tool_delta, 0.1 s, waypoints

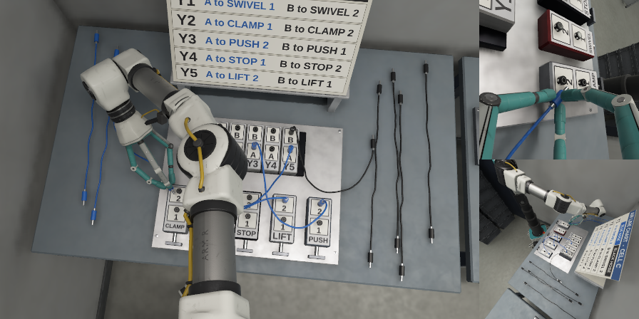R -184 1029 198, 40 66 -64, -56 -37 -74, 9, tips 0 -11 198, 8 5 198, -10 7 199. Base. Camera 1083, -1 97 24, 100 1 0

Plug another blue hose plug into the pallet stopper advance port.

R497497504500500500497t500501499i499500500m500499500 B500500500
